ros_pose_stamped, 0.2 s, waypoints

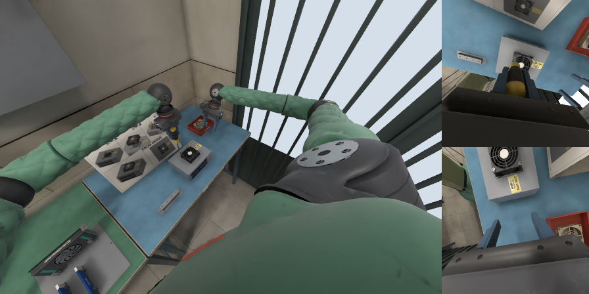R 680 -401 164, -11 41 -91, 96 28 1, 66. L 658 -184 256, -1 0 -100, 33 -94 0, 29. Base. Head -38 50. Camera 125 -54 768, 50 -39 -77, -62 -79 0
right_pose: {position: {x: 0.6796, y: -0.4007, z: 0.1639}, orientation: {x: -0.584, y: -0.782, z: -0.136, w: 0.170}}
right_gripper: {position: 0.0658}
left_pose: {position: {x: 0.6577, y: -0.1838, z: 0.2557}, orientation: {x: 0.986, y: 0.168, z: -0.006, w: 0.000}}
left_gripper: {position: 0.0292}
base: {forward: 0.0000, left: 0.0000, turn_left: 0.000}
head: {pan: -0.664, tilt: 0.872}

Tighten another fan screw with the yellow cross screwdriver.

right_pose: {position: {x: 0.6794, y: -0.4008, z: 0.1641}, orientation: {x: -0.583, y: -0.782, z: -0.136, w: 0.170}}
left_pose: {position: {x: 0.6568, y: -0.1844, z: 0.2521}, orientation: {x: 1.000, y: -0.001, z: -0.003, w: 0.002}}
left_gripper: {position: 0.0000}
base: {forward: 0.0000, left: -0.0001, turn_left: 0.000}
